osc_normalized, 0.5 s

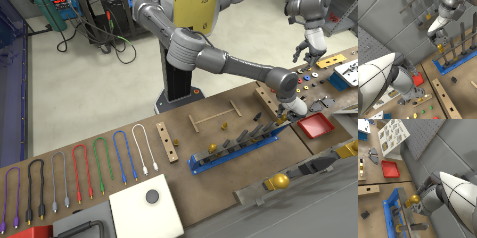R 712 173 1056, 1 1 -100, 73 69 1, 13, tips 15 31 134, 17 72 135, 7 49 67, -11 46 61. L 540 330 1147, 1 0 -100, -100 0 -1, 25, tips 14 -22 134, 16 -80 135, 7 -47 80, -11 -43 71. Base. Camera 879 -390 1727, -44 18 -88, 38 92 0

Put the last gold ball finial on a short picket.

[0.002, -0.001, -0.012, 0.000, 0.000, 0.000, 0.73, 0.003, -0.075, 0.019, -0.010, 0.080, 0.020, 0.000, 0.000, 0.000, 0.000, 0.000, 0.000, 0.000, 0.000, 0.000, 0.000, 0.000, 0.000, 0.52, 0.000, 0.000, 0.000, 0.000, 0.000, 0.000, 0.000, 0.000, 0.000, 0.000, 0.000, 0.000, 0.000, 0.000, 0.000]
